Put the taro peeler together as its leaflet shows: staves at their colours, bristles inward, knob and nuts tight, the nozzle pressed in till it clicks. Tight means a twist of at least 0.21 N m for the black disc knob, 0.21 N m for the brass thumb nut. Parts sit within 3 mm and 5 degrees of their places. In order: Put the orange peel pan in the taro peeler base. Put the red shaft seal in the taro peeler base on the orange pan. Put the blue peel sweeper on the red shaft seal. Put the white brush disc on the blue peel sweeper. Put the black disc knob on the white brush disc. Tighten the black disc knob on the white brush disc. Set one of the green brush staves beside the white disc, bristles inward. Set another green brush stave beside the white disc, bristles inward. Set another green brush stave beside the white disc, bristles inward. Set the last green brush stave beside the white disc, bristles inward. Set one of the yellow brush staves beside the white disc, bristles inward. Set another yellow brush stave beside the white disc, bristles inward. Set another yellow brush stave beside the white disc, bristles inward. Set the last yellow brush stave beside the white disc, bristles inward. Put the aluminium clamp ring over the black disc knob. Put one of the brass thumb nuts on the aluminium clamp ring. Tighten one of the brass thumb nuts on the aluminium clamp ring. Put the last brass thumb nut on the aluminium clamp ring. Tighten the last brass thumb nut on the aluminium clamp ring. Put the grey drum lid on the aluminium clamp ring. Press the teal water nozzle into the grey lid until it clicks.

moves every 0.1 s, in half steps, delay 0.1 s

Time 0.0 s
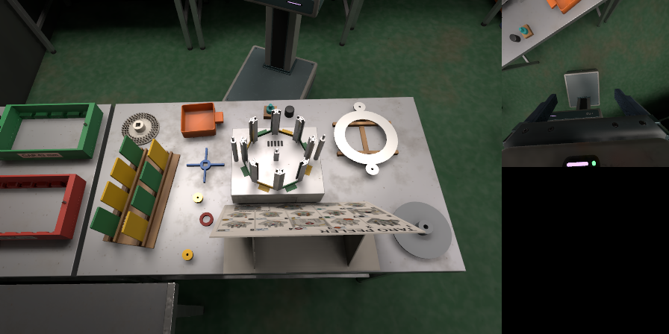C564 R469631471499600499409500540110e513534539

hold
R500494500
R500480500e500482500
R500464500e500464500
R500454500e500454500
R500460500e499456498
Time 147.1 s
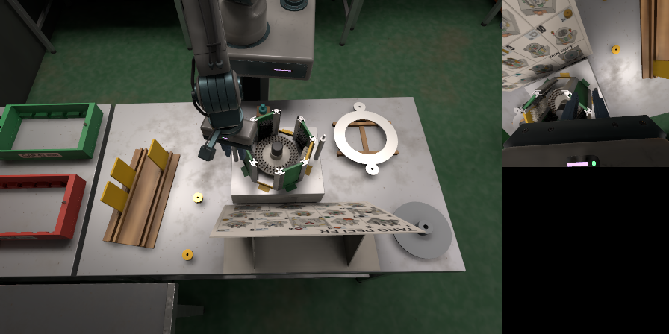C564 R482662334505600497406506532026e472538397

R371518479499494496500e421530493
R368518478499494496500e421534493
R368518478499494496500e423538494
R367518481499494496500e424542496
R366520483499494496500e424548496
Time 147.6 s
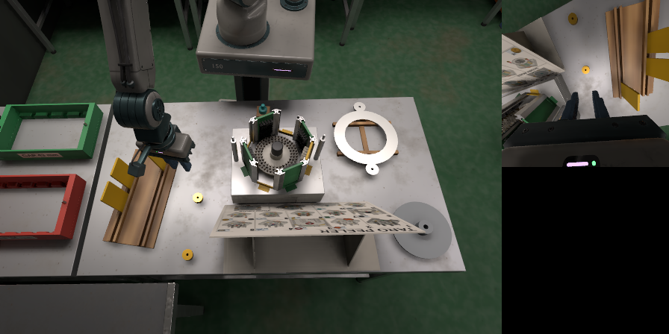C564 R448666328509599496404510527026e451546396

R366522483499496496500e424554496
R367526481499496496500e425562493
R367530481499494498500e429568492
R372532483499494498500
R382530486497494497500
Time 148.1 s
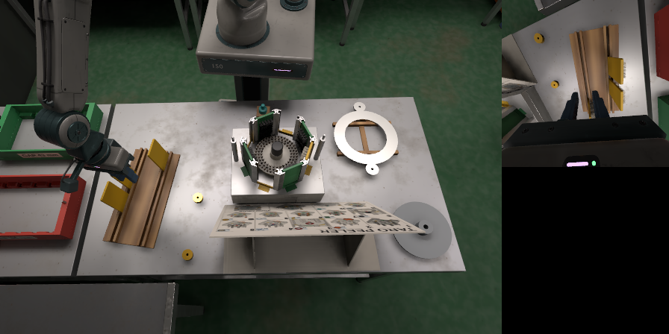C564 R413673324513599496403514522026e432561394

R404522488
R430512489497498499500
R465504492
hold
R502500499
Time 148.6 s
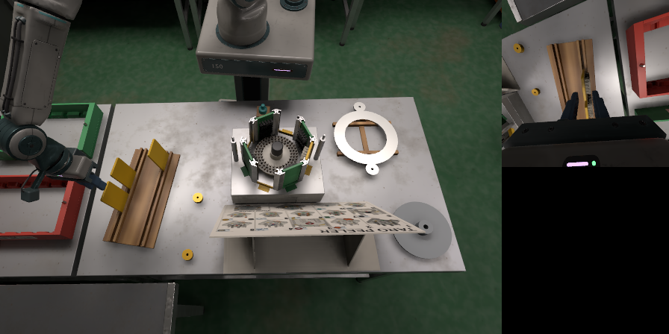C564 R395677321515599495403516519026e421575393

hold
R502504499
R506524498500496500500
R512544498500494500500
R512548498
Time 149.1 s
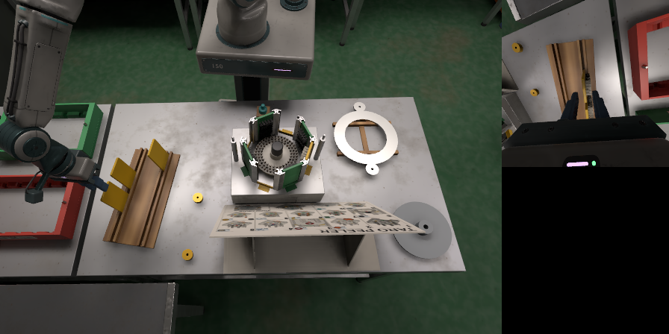C564 R396680321515599495403516517026e421576392

R508536499
R504520499501500502500
hold
hold
hold
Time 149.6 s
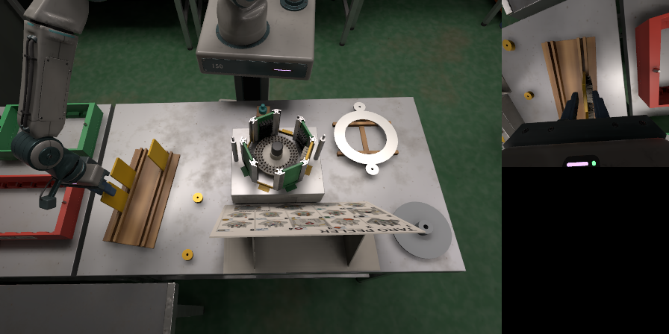C564 R397686321514599496402515517026e421580390

R500502500499500498474
hold
R502504499
hold
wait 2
R498470501
